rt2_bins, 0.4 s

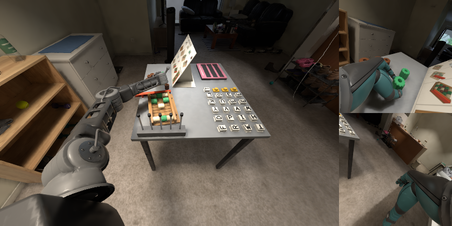R 433 -366 163, 0 0 -100, 100 0 0, 96, tips 15 -12 123, 21 106 124, 4 106 125, -13 107 122. L 540 852 35, 68 38 -62, 49 -87 0, 17, tips 15 -23 124, 15 -68 125, 6 -44 65, -10 -42 57. Base. Head 63 49. Camera 195 69 557, 30 59 -75, 89 -45 0

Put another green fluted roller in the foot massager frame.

0 128 128 128 128 128 128 0 128 128 128 128 128 128 128 128 128 128 128 128 122 112 171 126 139 121 248 128 128 128 128 128 128 128 127 127 128 127 127 128 128 128 128 128
